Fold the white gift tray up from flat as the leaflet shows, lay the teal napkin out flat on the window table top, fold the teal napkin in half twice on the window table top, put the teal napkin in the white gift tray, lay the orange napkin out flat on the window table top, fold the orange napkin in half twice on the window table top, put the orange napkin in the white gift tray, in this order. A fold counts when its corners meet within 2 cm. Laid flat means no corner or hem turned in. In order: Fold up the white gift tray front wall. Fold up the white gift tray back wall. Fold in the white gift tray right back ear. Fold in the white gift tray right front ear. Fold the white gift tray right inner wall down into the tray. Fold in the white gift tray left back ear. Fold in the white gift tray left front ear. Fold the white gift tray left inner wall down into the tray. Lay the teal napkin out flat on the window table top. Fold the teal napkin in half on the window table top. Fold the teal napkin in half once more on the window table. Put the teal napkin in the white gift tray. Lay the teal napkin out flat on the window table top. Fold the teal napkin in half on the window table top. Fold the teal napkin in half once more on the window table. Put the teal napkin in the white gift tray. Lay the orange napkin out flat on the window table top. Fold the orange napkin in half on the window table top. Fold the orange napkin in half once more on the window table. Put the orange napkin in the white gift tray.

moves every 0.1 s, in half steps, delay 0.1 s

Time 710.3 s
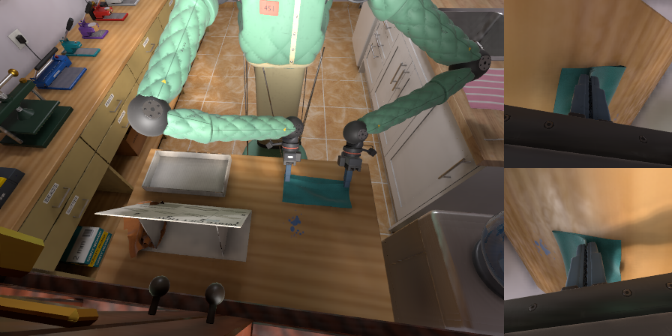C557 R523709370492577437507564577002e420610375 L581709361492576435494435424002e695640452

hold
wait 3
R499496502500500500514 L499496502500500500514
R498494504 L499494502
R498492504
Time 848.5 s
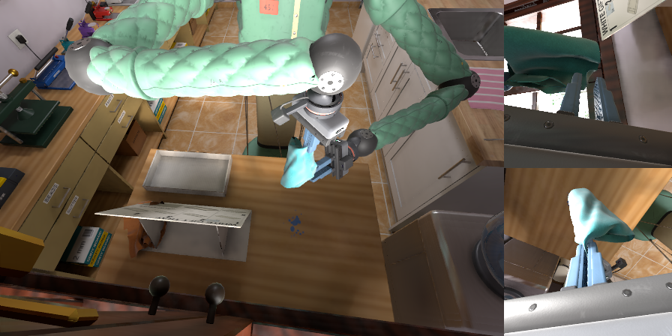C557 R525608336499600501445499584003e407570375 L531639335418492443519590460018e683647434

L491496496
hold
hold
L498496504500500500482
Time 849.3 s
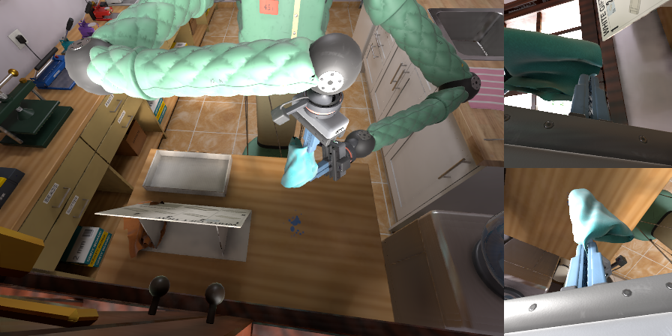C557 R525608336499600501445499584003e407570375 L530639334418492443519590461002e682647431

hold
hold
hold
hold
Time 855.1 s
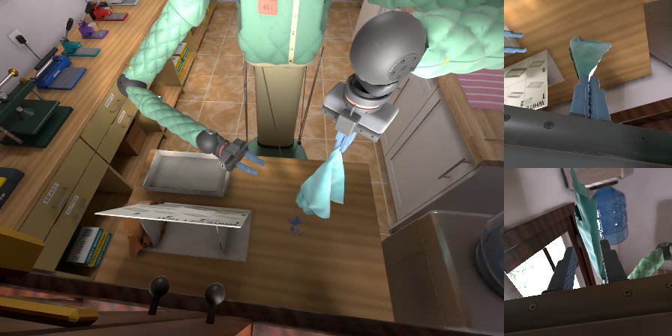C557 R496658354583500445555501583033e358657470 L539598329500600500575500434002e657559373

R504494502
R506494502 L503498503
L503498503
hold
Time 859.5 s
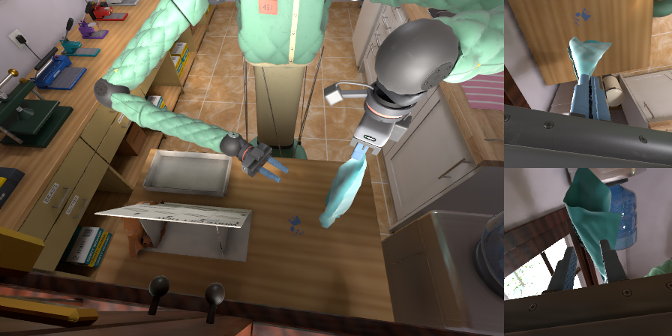C557 R515658347578500438562501578033e360636433 L548598323501600501550499587002e661554377

R514496497500502500500 L504498500500464500500
R512496496500502500500 L504498500500464500500
R512498498500502500500 L504498500500464500500
R514496497500502500500 L504496500498462499500
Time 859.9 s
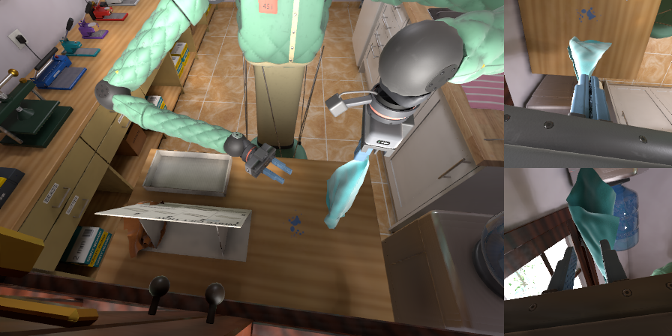C557 R518658345578500437563501578033e362635430 L549598322500600501524499597002e662553378

R514496497500502500500 L504496500498462499500
R513496499500502500500 L504496500500464500500
R513496499500502500500 L506496500500464500500e494496498
R514496497500502500500 L507496499500462500500
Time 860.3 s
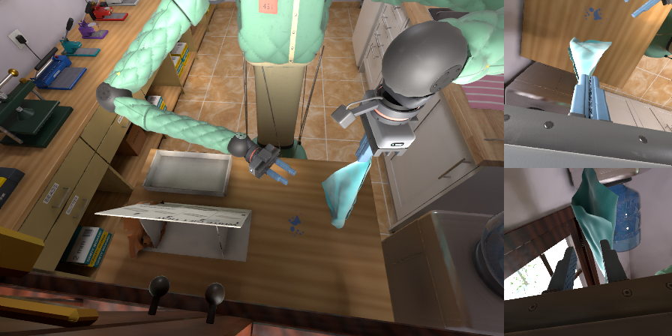C557 R521658344577501436564501577033e364635427 L550598322500600501497499600002e663553378

R514496497500502500500 L503496499500464500500e491490496
L486498503e478450495
R504498502 L477500508500494500500e468406500
L482498508500496500500e464380509
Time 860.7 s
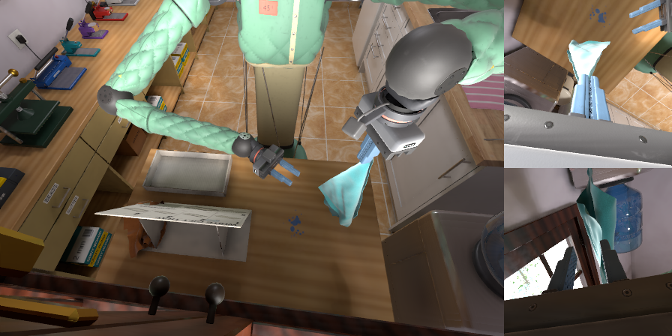C557 R524658343576501435565501576033e366635424 L550598321500600501475499597002e662548379

R499496502 L498496506500492500500e466378521
R501498503 L518492499498488499500e466378531
L524490495497488501500e469404528
R504496502500502500500 L514492497499490502500e471442512
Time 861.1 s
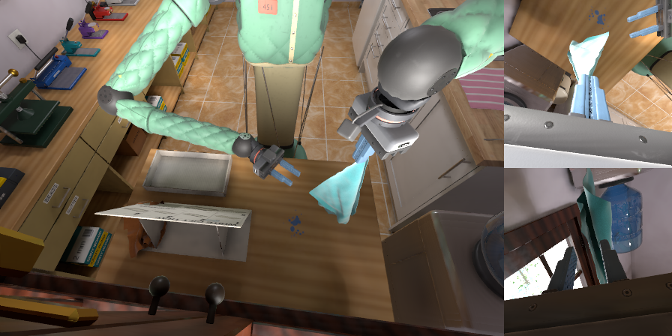C557 R524658343576500435565501576033e367635423 L549598322500600501469499595002e657521385

R503498499 L504496502500492500500e470466499
R503498499 L500498500500492500500e471472497
R502498501 L500498500500494500500e471474497
R504496502 L498496504500490500500e458452502
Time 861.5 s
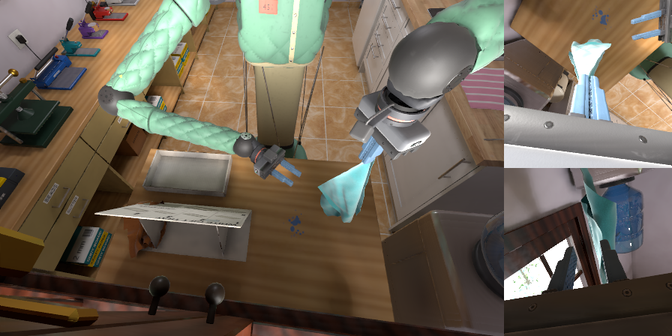C557 R525658343575501434566501575033e367635423 L552598321499600501463499593002e653510389

R504496500 L500496504500482500500e426408518
R507496499 L501494503500476500500e399384526
R506496500500502500500 L503490499500478500500e415420517
R506496500 L502492496500484500500e441458502
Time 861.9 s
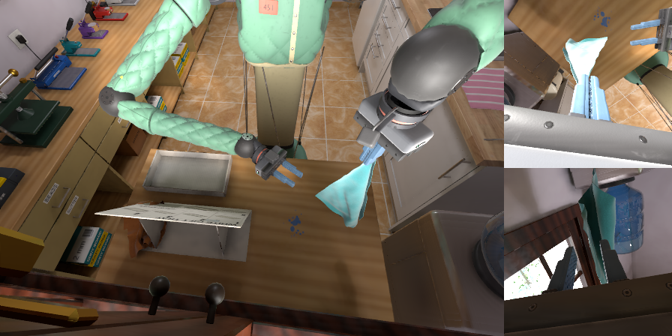C557 R526658342575501434566501575033e368635422 L552598321499600501452498588002e642491395

R504498500 L503498497
L505498498500498500500
hold
hold
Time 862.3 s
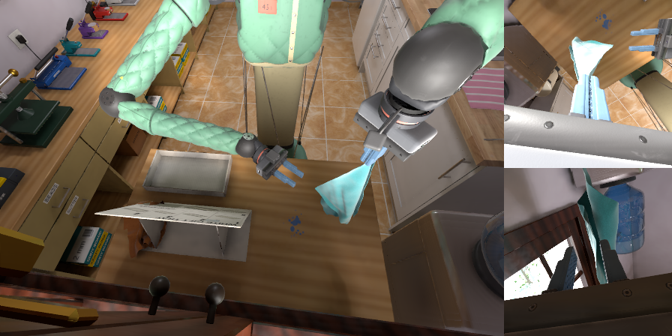C557 R526658342575501434566501575033e369635420 L552597320499600501446498584002e635485398

hold
hold
hold
R497496503
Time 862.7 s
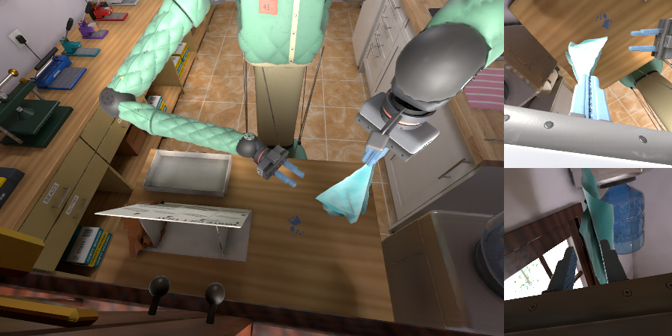C557 R527658342575501434566501575033e369635420 L553597320499600501446498584002e636485398

hold
R499498502
hold
hold
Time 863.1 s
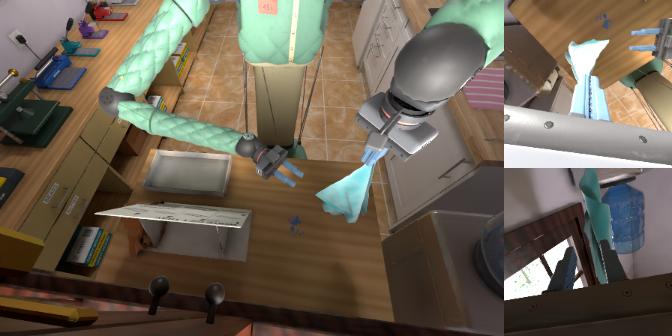C557 R526658342575501434566501575033e369635421 L552597320499600501446498584002e635485398

hold
hold
hold
hold
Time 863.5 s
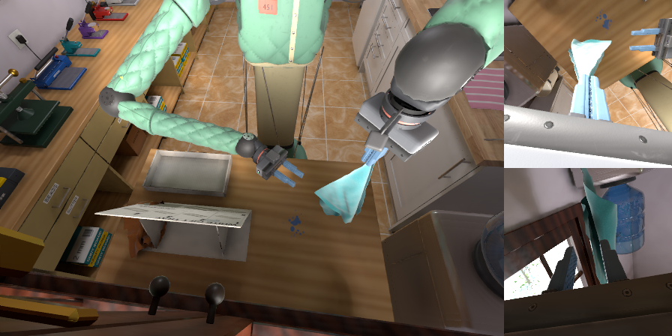C557 R526658342575501434566501575033e369635421 L552597320499600501446498584002e635485398

hold
hold
hold
hold
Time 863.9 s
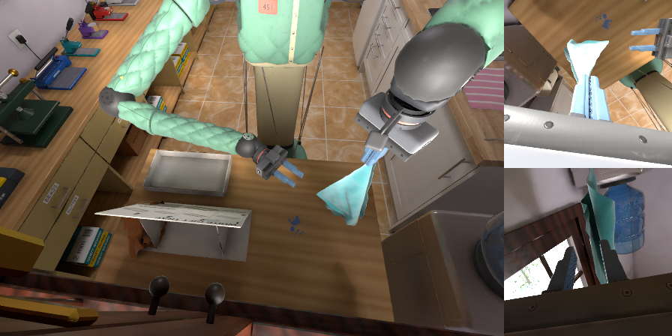C557 R526658342575501434566501575033e369635421 L552597320499600501446498584002e635485398

hold
hold
hold
hold
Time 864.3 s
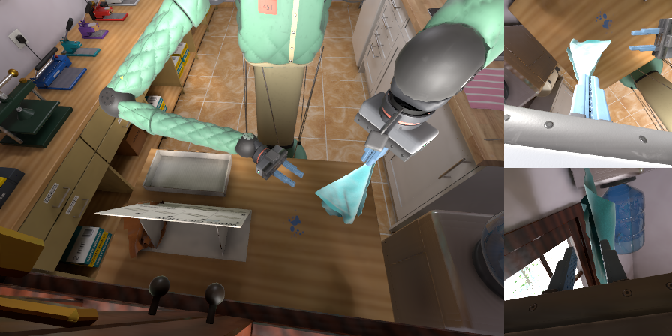C557 R526658342575501434566501575033e369635421 L552597320499600501446498584002e635485398

hold
hold
hold
hold
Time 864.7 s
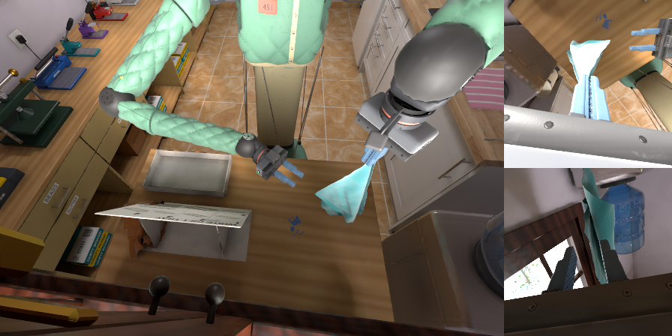C557 R526658342575501434566501575033e369635421 L552597320499600501446498584002e635485398

hold
hold
hold
hold
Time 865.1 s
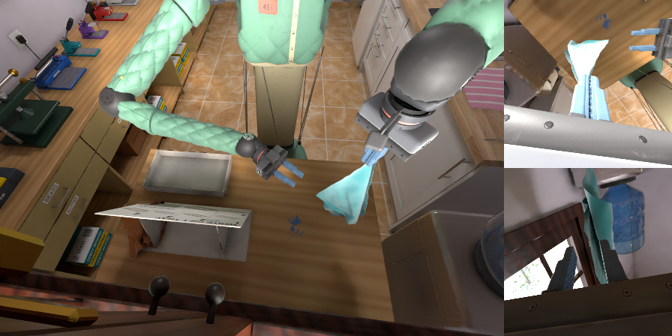C557 R526658342575501434566501575033e369635421 L552597320499600501446498584002e635485398

hold
hold
hold
hold
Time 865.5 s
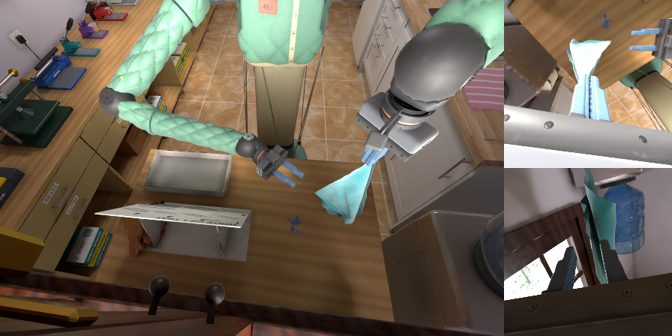C557 R526658342575501434566501575033e369635421 L552597320499600501446498584002e635485398

hold
R512496492
R525496482500500500503
R538494470
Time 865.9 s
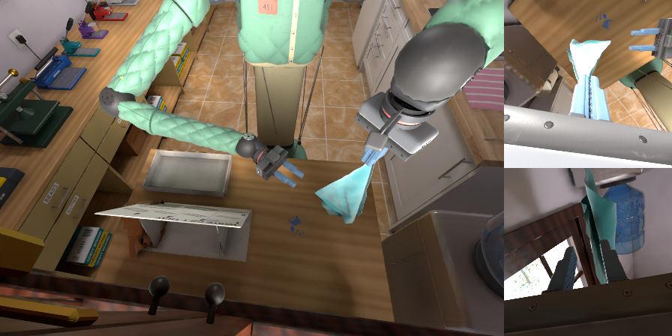C557 R527658341575501434566501575033e370635420 L552597320499600501446498584002e635485398

R547494465500500500496 L501498503
R549492459
R546492460
R535494471
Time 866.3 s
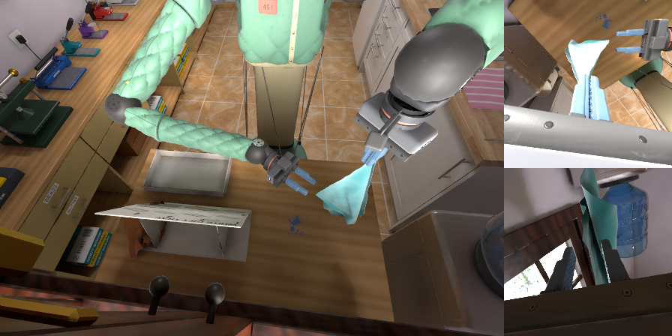C557 R536657333575501434566500575033e378635411 L552597319499600501446498584002e635485398

R522496483
R511494494
hold
hold
